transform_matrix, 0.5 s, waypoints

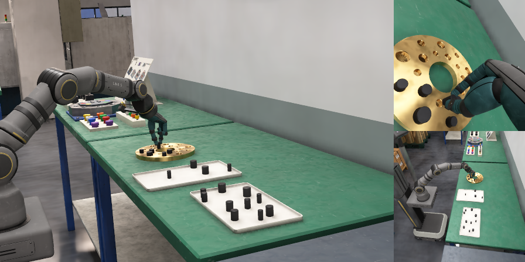R 593 309 59, 0 -1 -100, 88 47 -1, 3, tips 13 27 105, 14 47 106, 5 37 56. Base. Camera 71 -1336 441, 37 91 -20, 92 -38 -5
matrix: -0.467 0.884 -0.004 0.593 0.884 0.467 -0.005 0.309 -0.003 -0.006 -1.000 0.059; gripper: 0.003; thumb: 0.013 0.027 0.105; index: 0.014 0.047 0.106; middle: 0.005 0.037 0.056
base: 0.000 0.000 0.000

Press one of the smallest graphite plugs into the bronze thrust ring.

matrix: -0.467 0.884 -0.004 0.594 0.884 0.467 -0.005 0.309 -0.003 -0.005 -1.000 0.054; gripper: 0.000; thumb: 0.014 0.034 0.103; index: 0.015 0.040 0.104
